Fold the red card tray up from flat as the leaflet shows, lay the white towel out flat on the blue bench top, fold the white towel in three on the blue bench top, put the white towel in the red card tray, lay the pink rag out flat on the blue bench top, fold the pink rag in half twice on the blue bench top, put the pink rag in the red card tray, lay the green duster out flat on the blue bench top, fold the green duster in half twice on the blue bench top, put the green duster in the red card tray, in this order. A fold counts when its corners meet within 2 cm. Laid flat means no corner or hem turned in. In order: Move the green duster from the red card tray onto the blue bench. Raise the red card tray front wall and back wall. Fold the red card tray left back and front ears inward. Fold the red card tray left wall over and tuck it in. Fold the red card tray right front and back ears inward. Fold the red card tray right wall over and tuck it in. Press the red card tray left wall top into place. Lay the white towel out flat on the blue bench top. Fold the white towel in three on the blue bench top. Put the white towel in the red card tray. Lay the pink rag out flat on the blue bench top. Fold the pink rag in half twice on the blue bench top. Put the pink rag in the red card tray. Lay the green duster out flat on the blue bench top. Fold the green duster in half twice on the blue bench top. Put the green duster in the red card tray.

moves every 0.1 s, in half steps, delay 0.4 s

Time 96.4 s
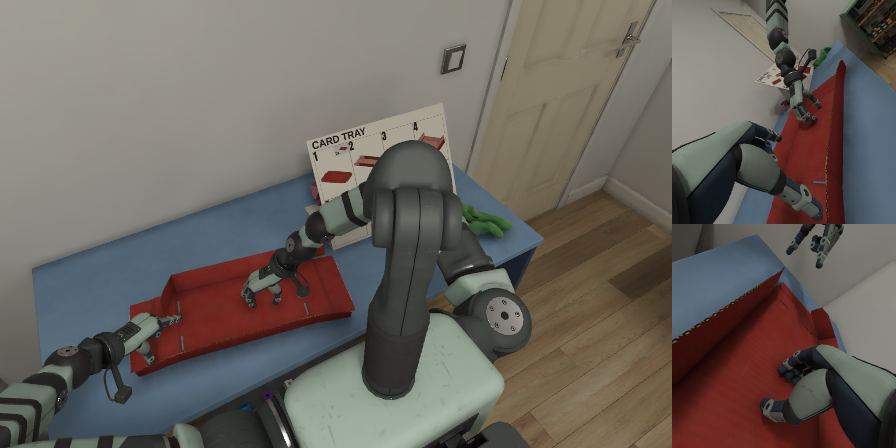C545 R458726406499600500401499489039t513516604i517567605m503569605r490570602e540636414 L415705365518593533454538420061t513511603i512411604m505463563r492466556e405627277

L500530498
L500540498
L502542500
L496532507
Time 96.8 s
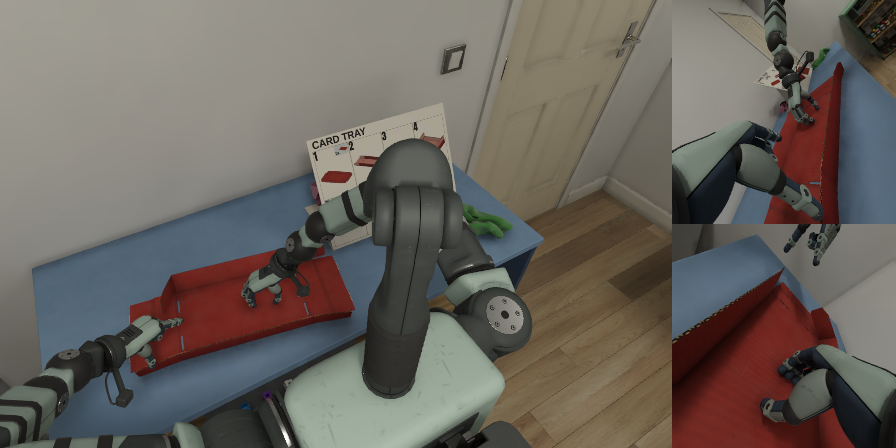C545 R458726406499600500401499489039t513516604i517567605m503569605r490570602e540636414 L415706365518593532454537420061t513511603i512411604m505463563r492466556e405627278

L489520515500502500500
L485504529500504500500
L483490539500506500500
L489486548500508500500
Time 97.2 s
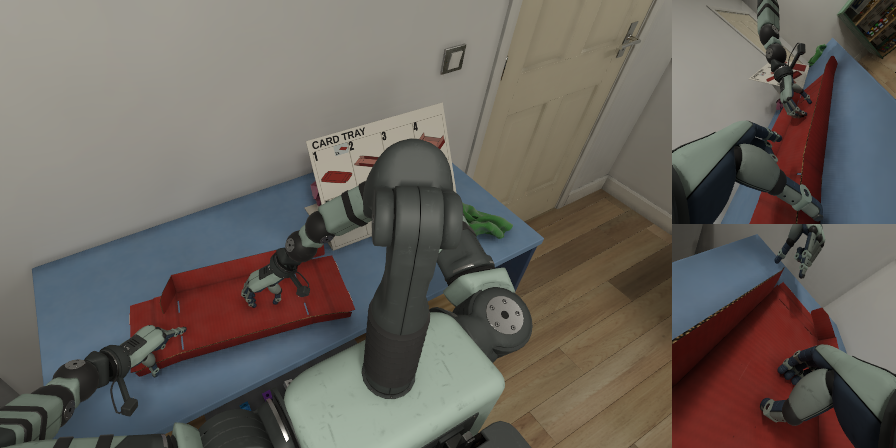C545 R458726406500600500401500489039t513516604i517567605m503569605r490570602e540636414 L414715366518593532454537420061t513511603i512411604m505463563r492466556e402632280

L499486552500510500500
L512488548500510500500
L521490544502510501500
L532492537500508502500
